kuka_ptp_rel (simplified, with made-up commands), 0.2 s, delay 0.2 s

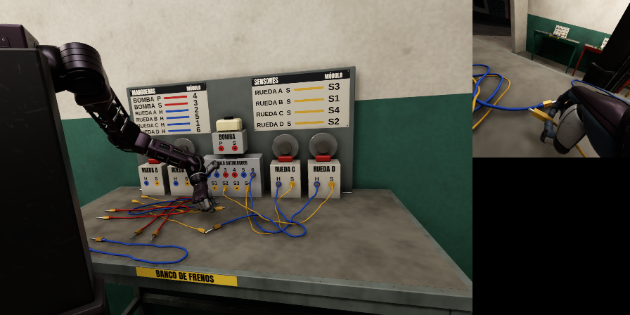R joints 54 11 122 76 -107 -64 143, 134 -484 37, -26 -36 -90, -81 58 0, 1, tips 15 27 90, 16 44 91, 5 37 53, -8 35 47, -18 35 43. Torso joints 884. Base. Camera -688 -199 423, 88 -41 -22, -44 -90 -7

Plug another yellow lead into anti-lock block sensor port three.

PTP_REL {A1 0.20, A2 -2.11, A3 -0.82, A4 3.27, A5 1.96, A6 5.20, A7 -7.26}
GRIP(0.0)
